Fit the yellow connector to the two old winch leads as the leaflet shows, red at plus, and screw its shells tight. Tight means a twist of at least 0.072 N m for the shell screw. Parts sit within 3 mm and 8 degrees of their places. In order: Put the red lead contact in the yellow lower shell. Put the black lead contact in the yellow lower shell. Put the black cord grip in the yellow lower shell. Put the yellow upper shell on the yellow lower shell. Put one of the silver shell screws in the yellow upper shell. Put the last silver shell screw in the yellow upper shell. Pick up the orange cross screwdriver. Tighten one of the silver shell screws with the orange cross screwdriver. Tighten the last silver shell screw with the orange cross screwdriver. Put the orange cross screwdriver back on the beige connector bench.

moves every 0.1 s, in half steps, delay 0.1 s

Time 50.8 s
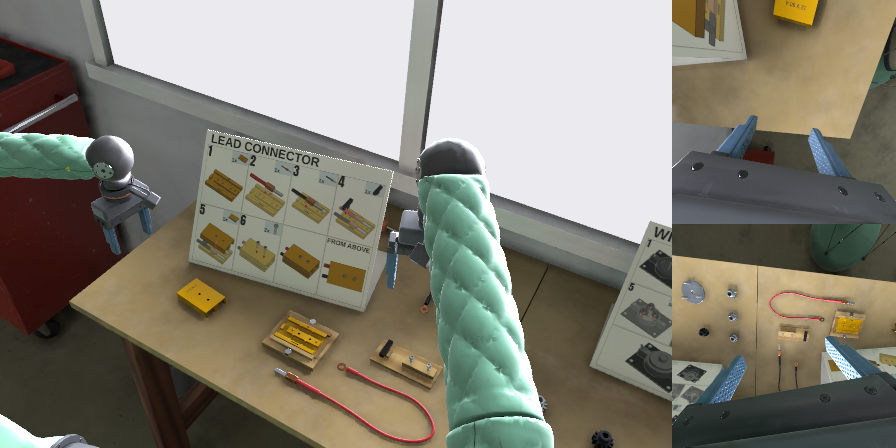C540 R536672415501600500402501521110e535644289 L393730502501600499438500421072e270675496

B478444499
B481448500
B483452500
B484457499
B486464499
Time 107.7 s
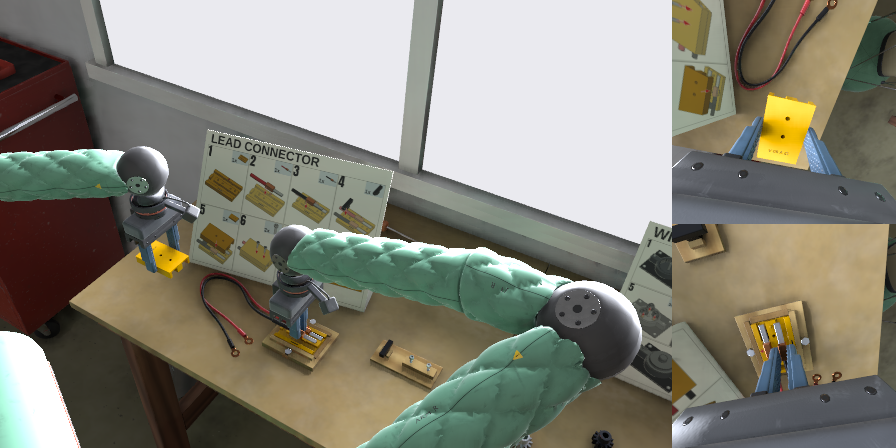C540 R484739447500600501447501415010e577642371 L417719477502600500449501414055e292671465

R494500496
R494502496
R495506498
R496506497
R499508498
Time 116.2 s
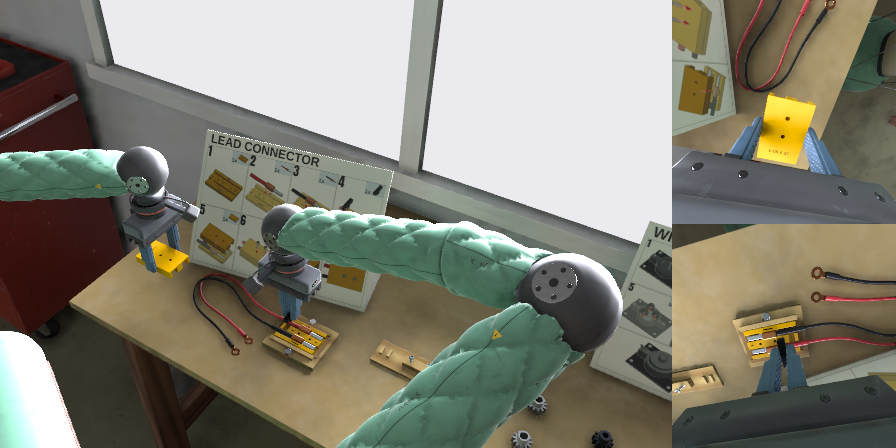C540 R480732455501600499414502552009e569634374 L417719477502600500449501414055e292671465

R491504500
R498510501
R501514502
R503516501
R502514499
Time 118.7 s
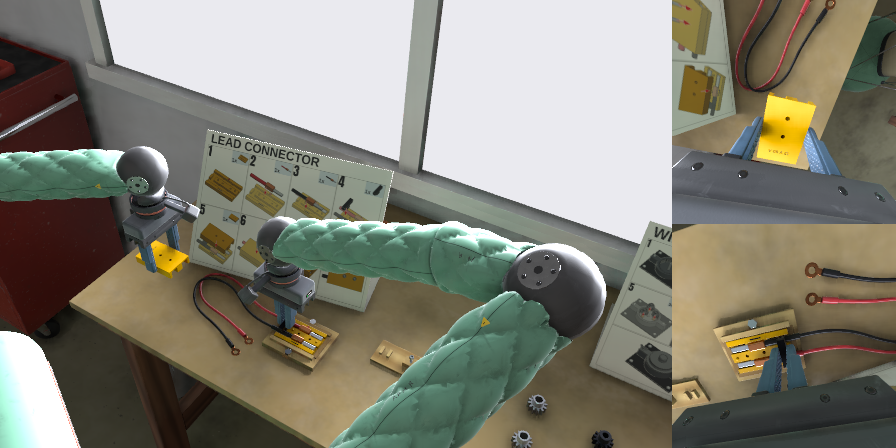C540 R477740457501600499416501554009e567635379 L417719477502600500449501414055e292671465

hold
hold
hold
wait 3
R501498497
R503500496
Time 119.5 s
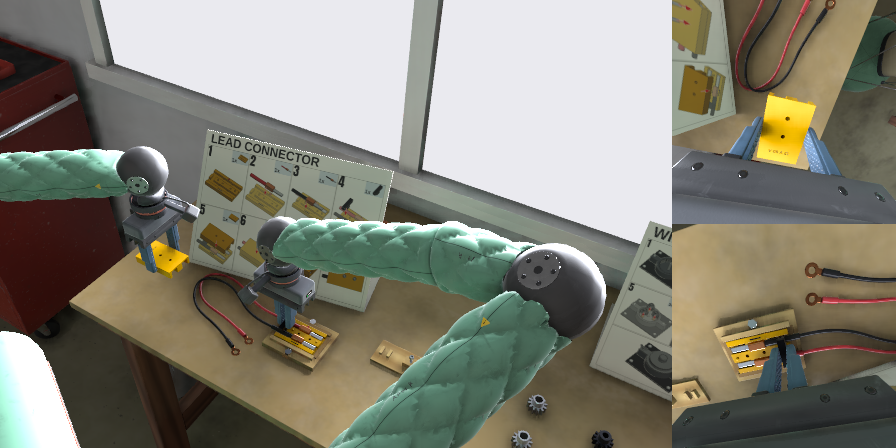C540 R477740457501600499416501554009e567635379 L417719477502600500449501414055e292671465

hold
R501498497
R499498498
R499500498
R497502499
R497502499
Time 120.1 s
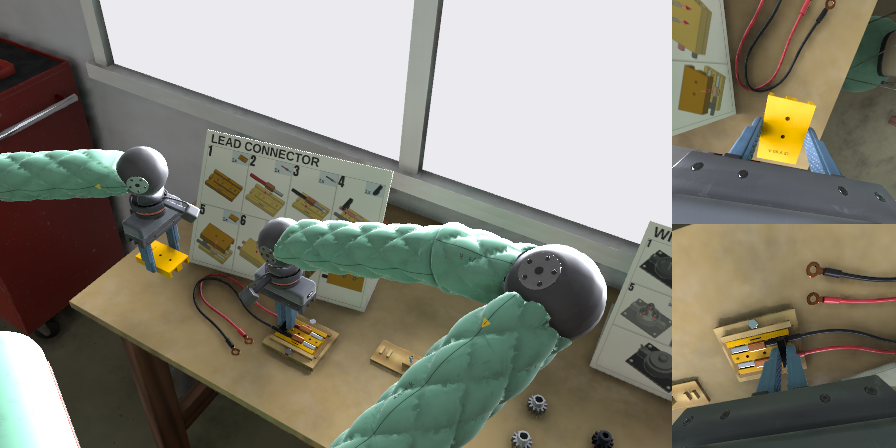C540 R477741457501600499416501554009e568636379 L417719477502600500449501414055e292671465

R497502499
R497500499
R496502500
hold
R497500499
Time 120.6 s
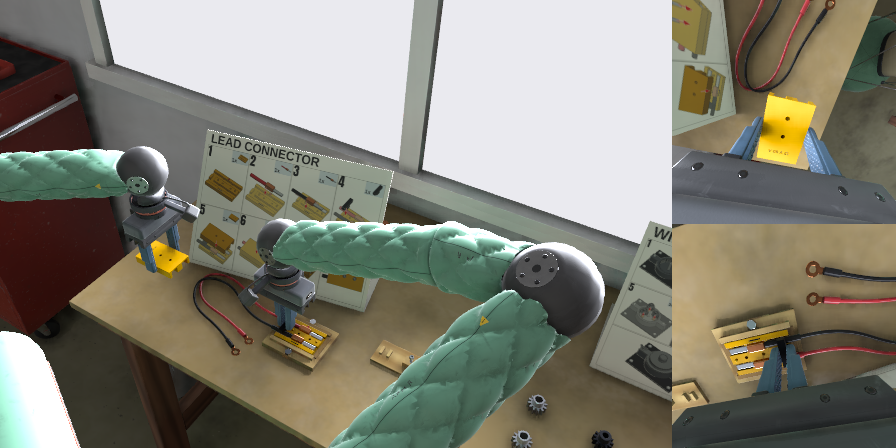C540 R477742457501600499416501554009e567635380 L417719477502600500449501414055e292671465

R499500498
hold
R501500497
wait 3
R499504498
hold
R499506498
hold
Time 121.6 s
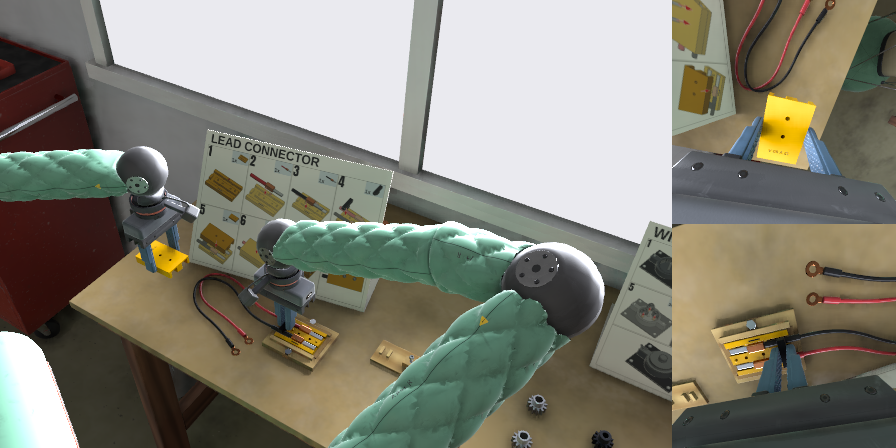C540 R477742457501600500416501554009e567635380 L417719477502600500449501414055e292671465

hold
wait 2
R501504497500500500514
R501500497500500500513
hold
R499496498
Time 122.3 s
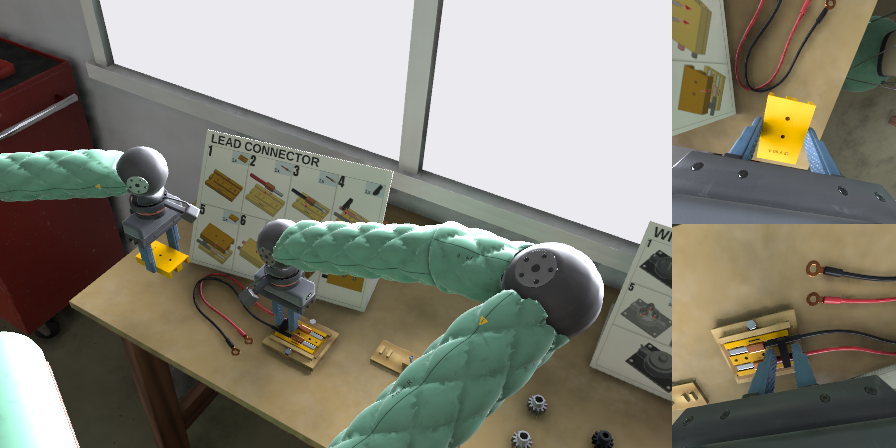C540 R477742457501600499416501554023e567636380 L417719477502600500449501414055e292671465

R498486496e504510509
R498472496e512518505
R505456497500496500500e523528497 L506500495
R516450496500490500500e524524486 L516502492
R531458491500478500500e528524475 L530504485
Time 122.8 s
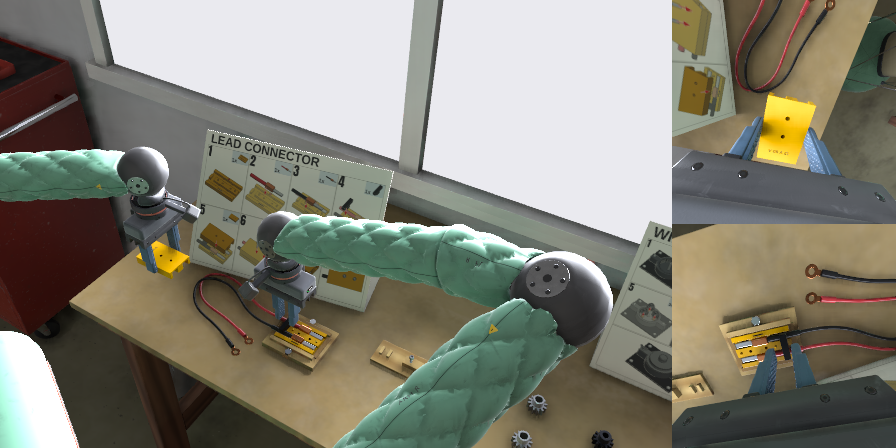C540 R478737457501600499415501553022e570638378 L417719477502600500449501414055e293671465

R547470483500466500500e537530466 L543506478
R565480478500454500500e546536454 L558508473
R579482474500442500500e548536440 L572510470
R593484467500430500500e555552427 L591514463
R605484459500420500500e565572416 L606516458500502500500
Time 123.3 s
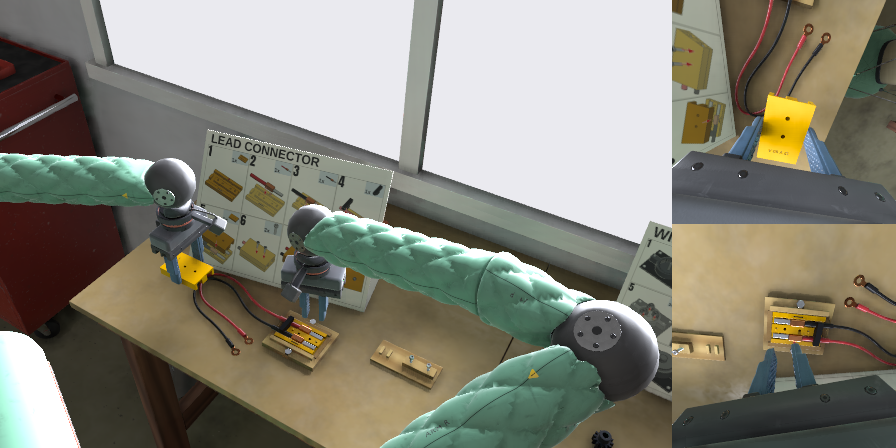C540 R493730452501600500401501516022e581645365 L432722471501600500449500414055e304669470

R616486455500412500500e566586409 L616514455
R621488455499410498500e559590408 L619514456
R612488459501416497500e546584418 L615514458
R599486466501422497500e537574427 L610516460
R582486472499432498500e526560444 L597518465
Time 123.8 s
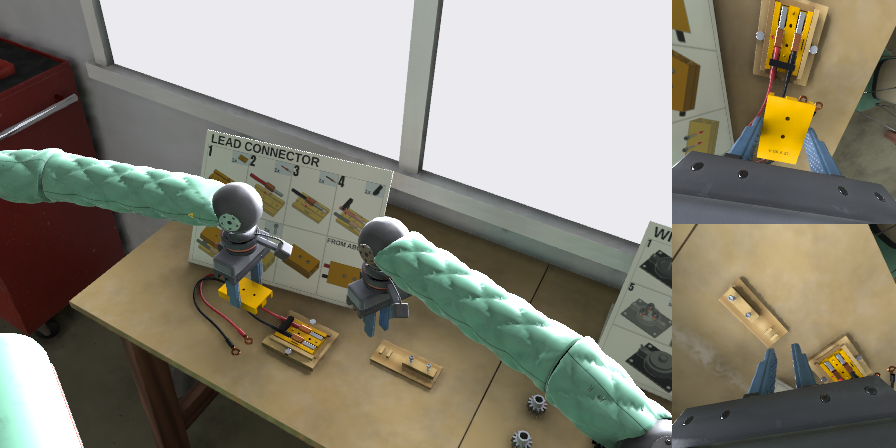C540 R523727439500600501418501443022e597667339 L462726460501600500448500415055e335666476

R567490477499444498500 L583520469501502497500
R550494484499460498500 L568514475
R537500488501470497500 L556510478
R517514494501482497500 L538506483
R504524498500492500500 L525506487500500500500
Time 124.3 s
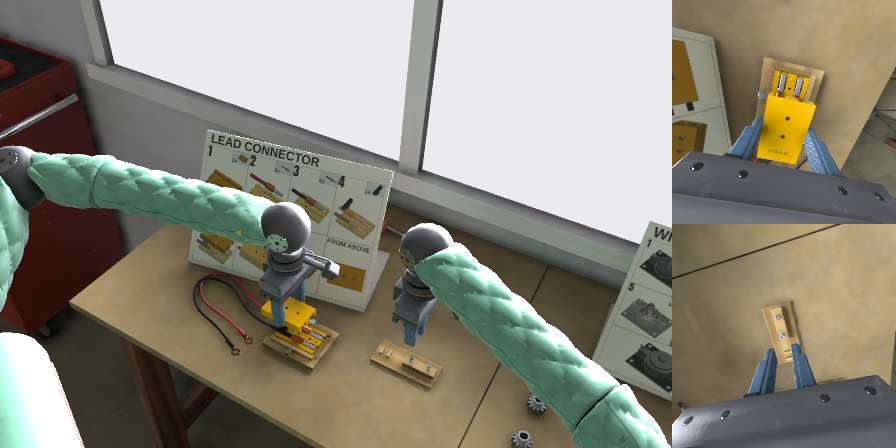C540 R539727434500600501447501415022e601679327 L482731453501600500447501415055e357667478

R496522502 L510506493
R496516502 L503508496
R496508500 L498510496
L498512496
L498512496
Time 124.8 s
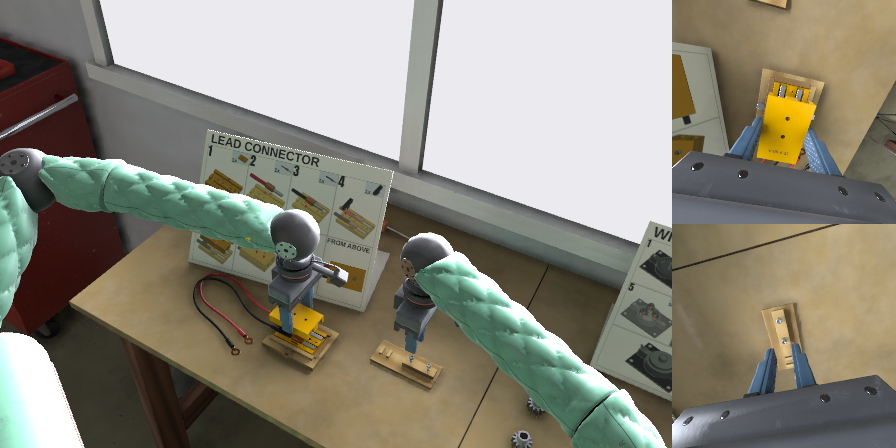C540 R539732434500600501448501414022e602681326 L485734452501600500447500415055e361669478

L498510496
L498508496
L497504499
hold
hold
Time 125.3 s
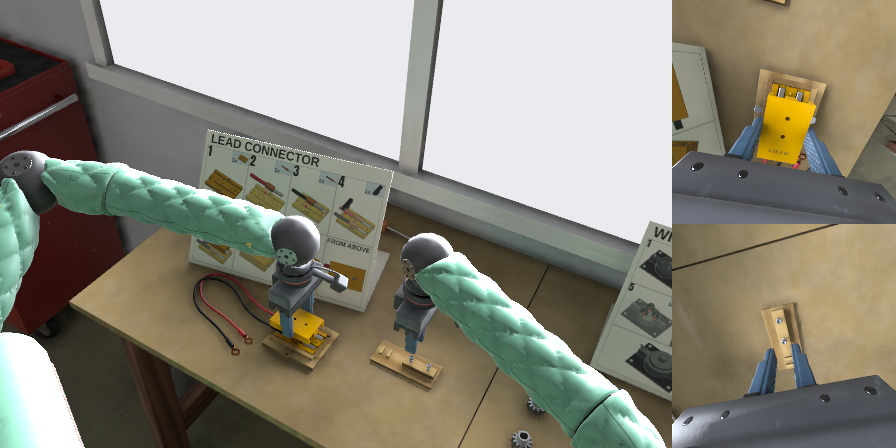C540 R539732434500600501448501415022e602681326 L485737452501600500447500415055e362670478

hold
hold
hold
L495496498
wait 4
L501498497
L502498495
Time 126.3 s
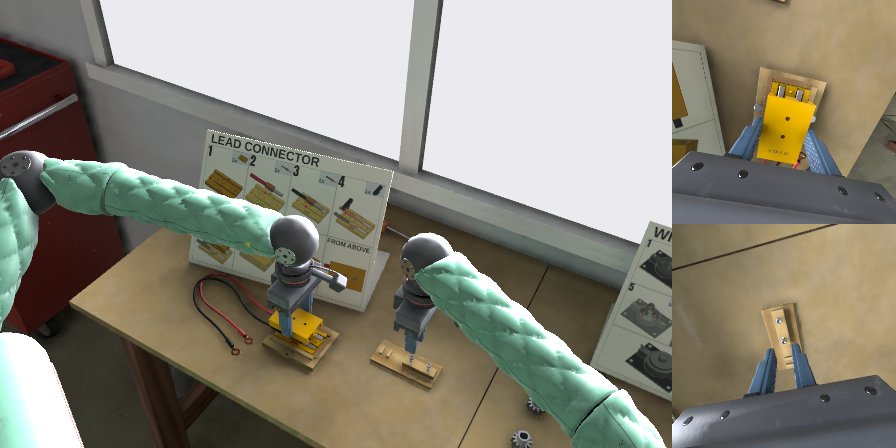C540 R539732434500600501448501415022e602681326 L484737452501600500447500415055e361670478

L504500491
L506502490500498500500
L505502493
L504504496
L501506497e512506501
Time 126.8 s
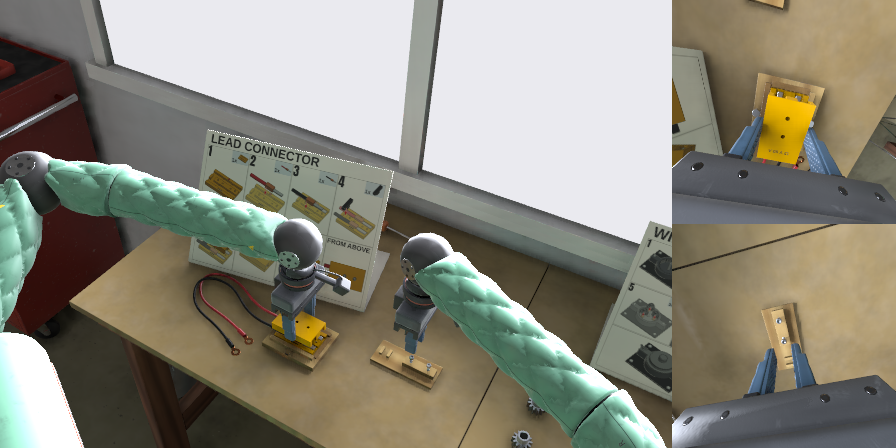C540 R539732434500600501448501415022e602681326 L486737450501600500448500415055e363670478

L499508498
L496506497
L496508497
L498510496
L499496498
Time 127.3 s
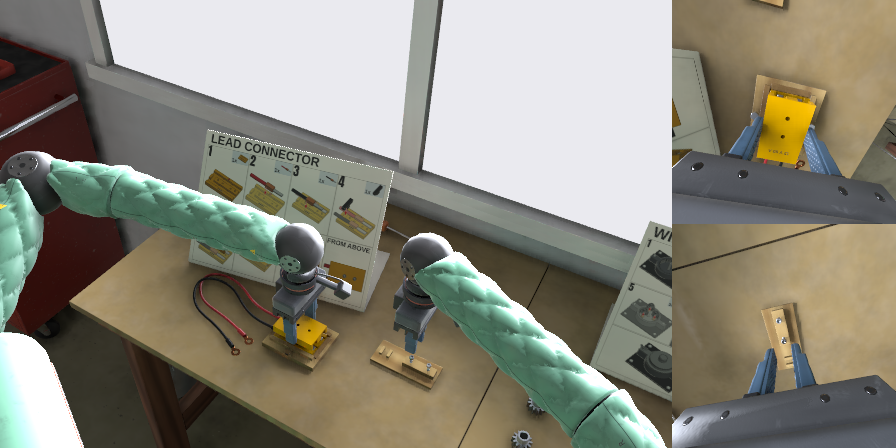C540 R539732434500600501448501415022e602681326 L486739450501600501448501415055e364670478

hold
L496496497
hold
hold
hold
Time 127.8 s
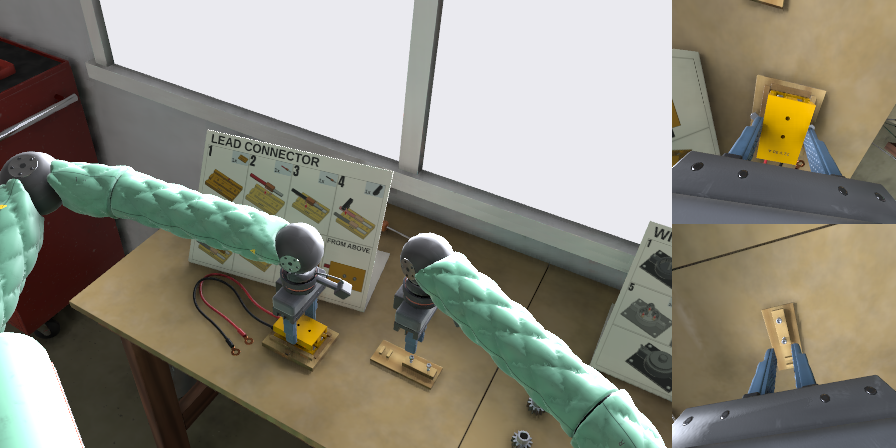C540 R539732434500600501448501415022e602681326 L486739450501600500448500415055e364671478

hold
hold
L497494499
L497490499
L496486500
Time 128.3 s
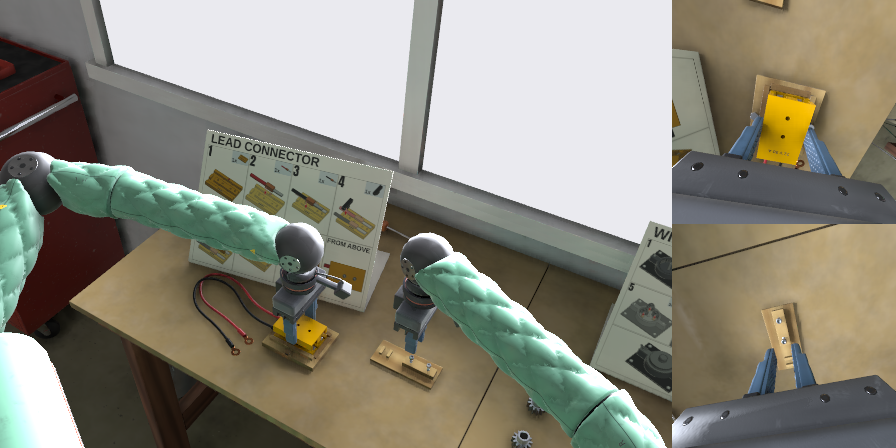C540 R539732434500600501448501415022e602681326 L486739450501600500448500415055e364671478

L494484501
L492486502
L490490503
L488494504
L489496505
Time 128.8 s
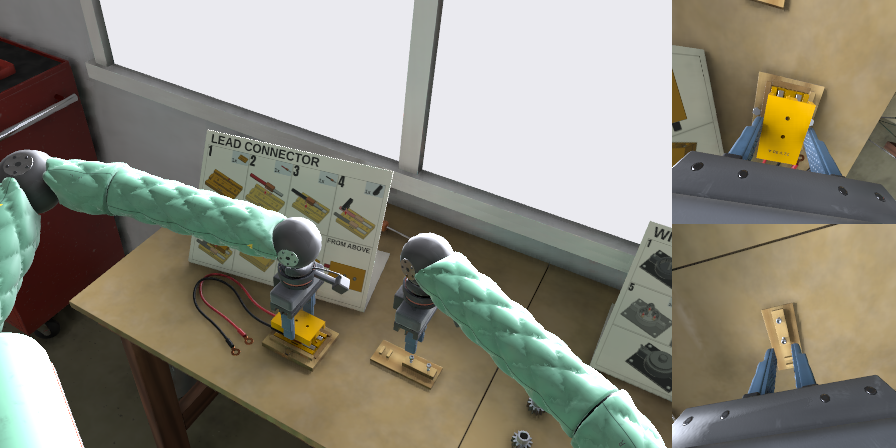C540 R539732434500600501448501415022e602681326 L485737451501600500448500415055e362670478

L491498504
hold
hold
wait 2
L500496496
L502498495499500498500
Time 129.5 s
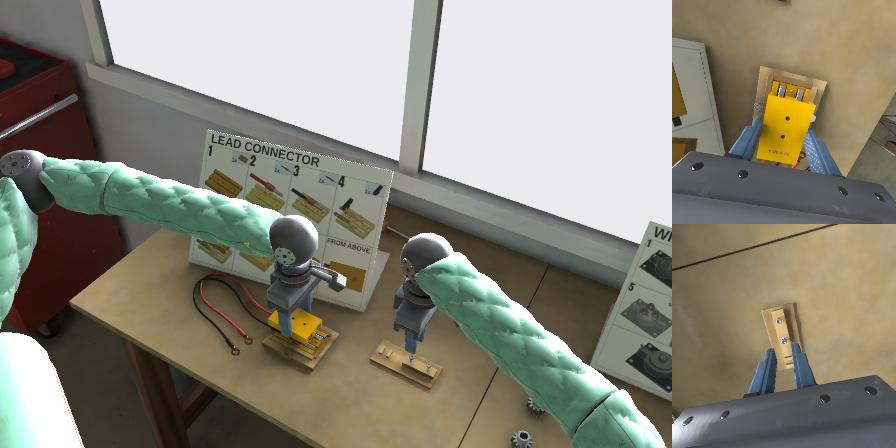C540 R539732434500600501448501415022e602681326 L484737452501600500448500415055e361670478

L506500495
L506500495499500498500
L506500495
L504502496499498498500
L503506496
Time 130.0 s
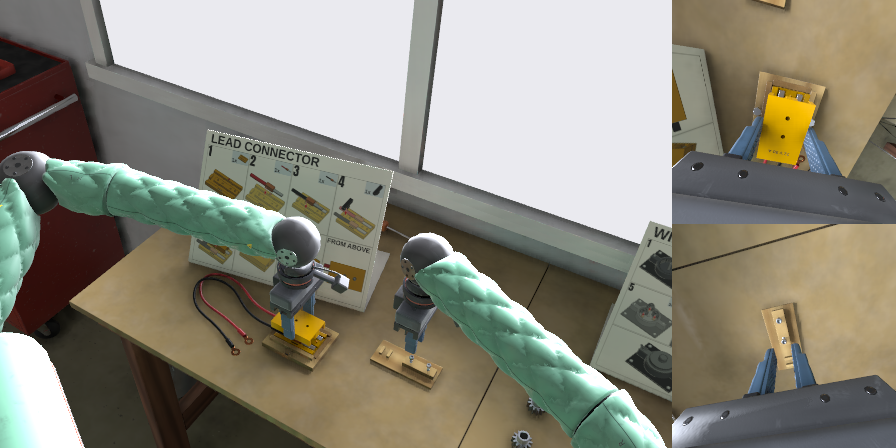C540 R539732434500600501448501415022e602681326 L485737451502600499448500415055e362671478

L498508496
L498508496
L497508499
L497508499
L497508499
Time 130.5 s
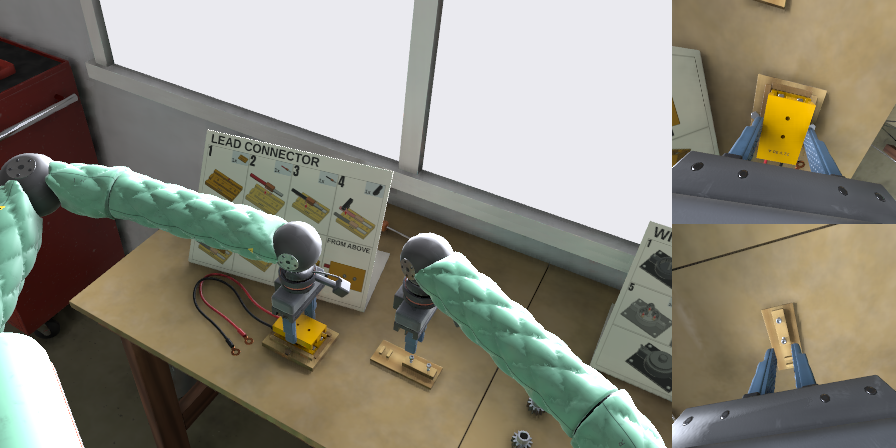C540 R539732434500600501448501415022e602681326 L486740451502600499449500414055e363672479

L496508497
L497496499
hold
hold
hold
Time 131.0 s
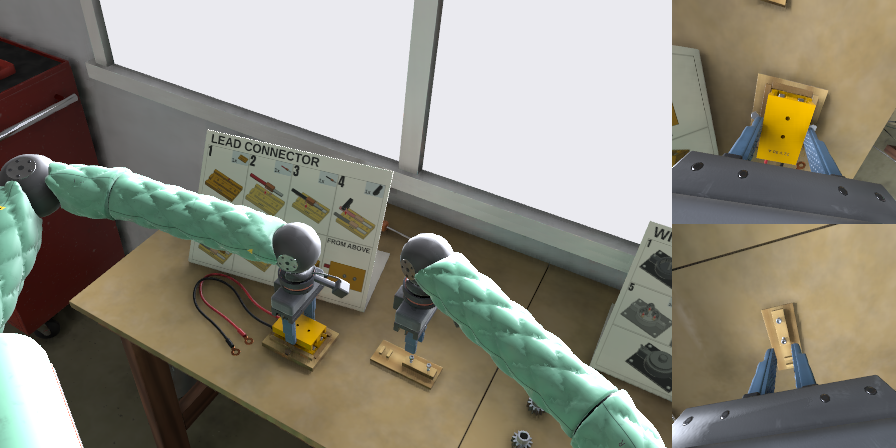C540 R539732434500600501448501415022e602681326 L486740451502600499449500414055e363673479

hold
hold
L497498499
L500500500
L499502503
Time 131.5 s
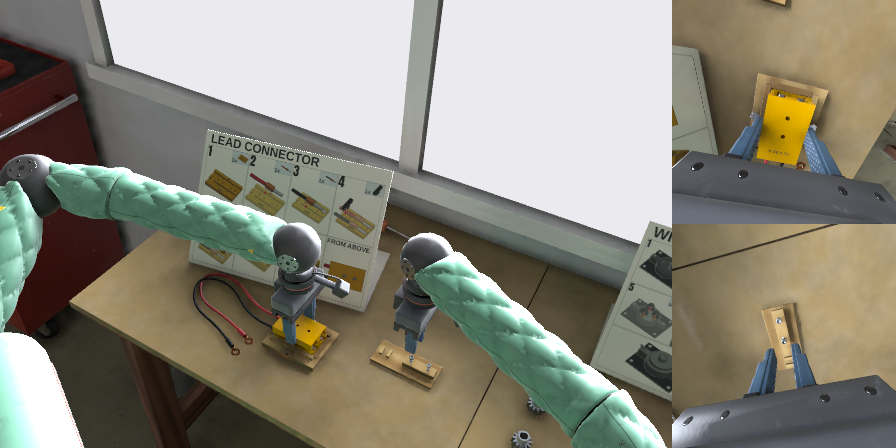C540 R539732434500600501448501415022e602681326 L486740451502600499449500414055e363673479

L496502502
L493502499
L494502496
L496502496
L496502493
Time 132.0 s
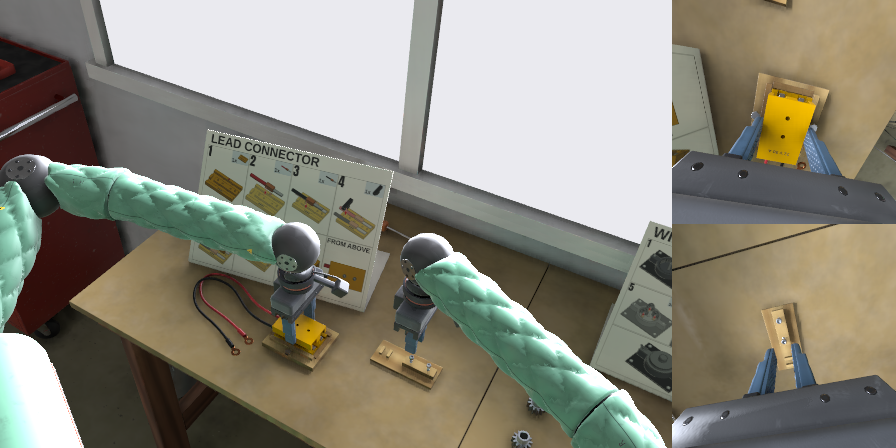C540 R539732434500600501448501415022e602681326 L486740451503600499449501414055e362673479

L498502492
L500502496
L502500499
L503500501
L501500502
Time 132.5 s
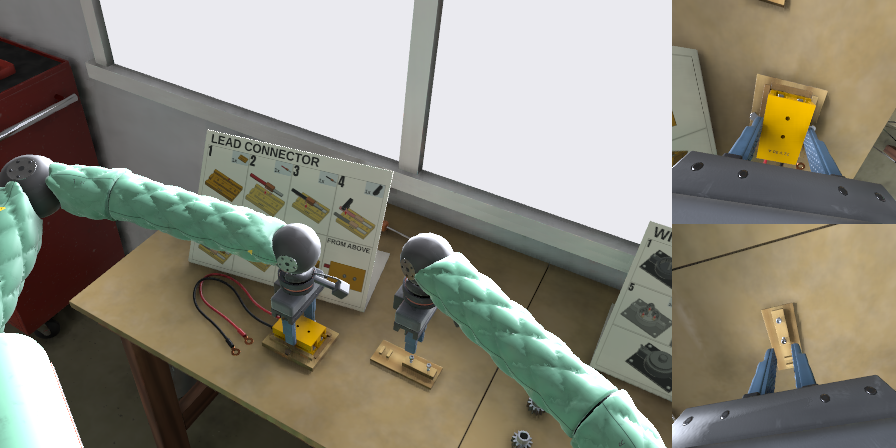C540 R539732434500600501448501415022e602681326 L486741450503600498449500414055e363673479

L496500502
hold
L496500500
L495500498
hold
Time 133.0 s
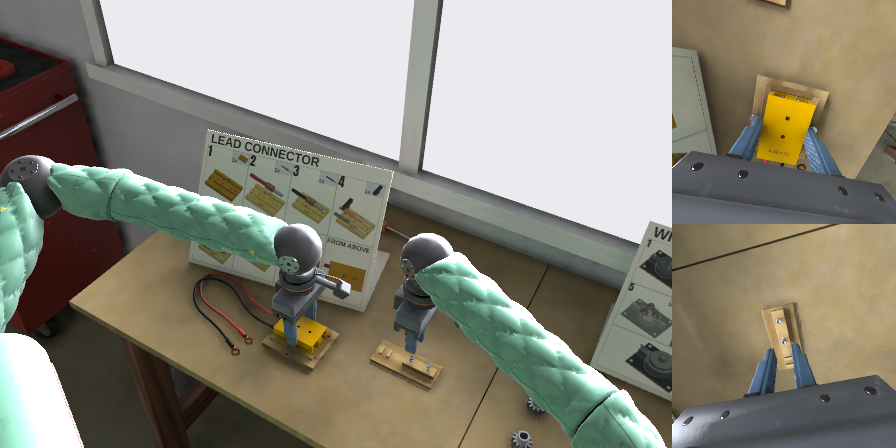C540 R539732434500600501448501415022e602681326 L486741451503600498448500414055e363673479

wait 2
L496498500
L496502500
L496506500
L496508500
hold
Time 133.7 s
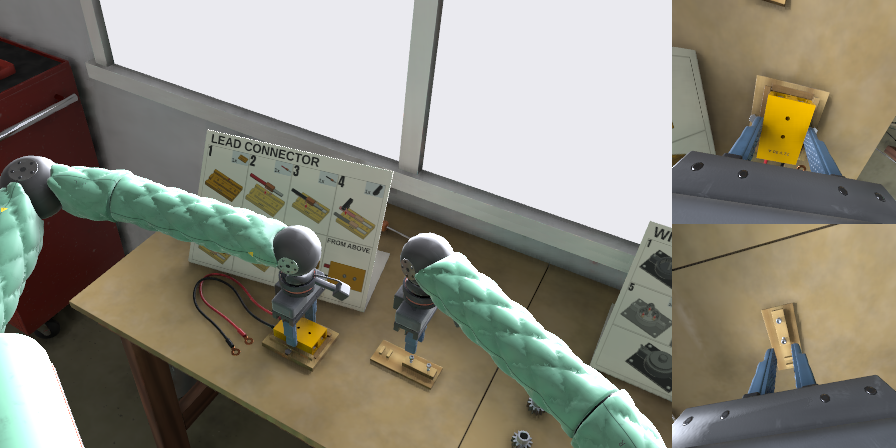C540 R539732434500600501448501415022e602681326 L486742450503600499449500414055e363674479

hold
hold
L496506500
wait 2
R499502498 L496504500500500500514
R498510496 L494502501500500500512
R496516497
